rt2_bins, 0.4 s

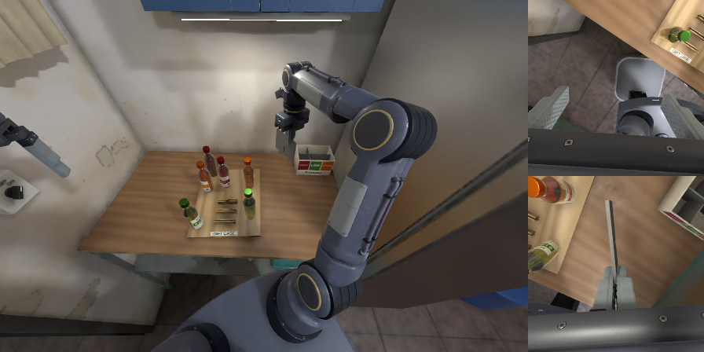R 487 -344 303, 0 0 -100, 15 -99 0, 2. L 404 268 474, 0 0 -100, 0 -100 0, 110. Base. Head -25 48. Camera 44 -33 706, 60 -28 -74, -42 -91 0

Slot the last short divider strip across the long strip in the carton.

0 137 75 124 129 129 79 254 128 128 128 128 128 128 0 128 128 128 128 128
